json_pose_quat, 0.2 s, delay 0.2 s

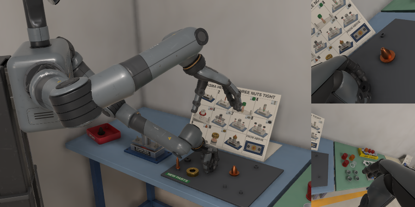R 543 -269 440, 0 0 -100, 100 0 0, 96, tips 17 -13 122, 29 106 123, 6 107 125, -18 107 121. L 631 87 16, 0 0 -100, -76 -64 0, 21, tips 16 -27 123, 25 -66 124, 6 -64 125, -14 -42 57. Camera 230 -1270 853, 13 93 -35, 98 -16 -7
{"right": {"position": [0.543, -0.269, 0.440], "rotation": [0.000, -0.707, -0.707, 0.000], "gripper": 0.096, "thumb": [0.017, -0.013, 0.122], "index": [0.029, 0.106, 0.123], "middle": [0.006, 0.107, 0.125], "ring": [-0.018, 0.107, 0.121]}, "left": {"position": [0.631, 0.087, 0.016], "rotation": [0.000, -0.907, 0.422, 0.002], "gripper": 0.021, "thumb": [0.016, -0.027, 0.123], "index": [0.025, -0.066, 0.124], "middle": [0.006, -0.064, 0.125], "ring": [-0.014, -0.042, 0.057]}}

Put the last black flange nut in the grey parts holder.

{"right": {"position": [0.543, -0.270, 0.439], "rotation": [0.000, -0.707, -0.708, 0.000]}, "left": {"position": [0.630, 0.087, 0.016], "rotation": [0.000, -0.907, 0.422, 0.003], "gripper": 0.025, "thumb": [0.017, -0.026, 0.123], "index": [0.025, -0.068, 0.125], "middle": [0.006, -0.066, 0.125], "ring": [-0.013, -0.042, 0.057]}}
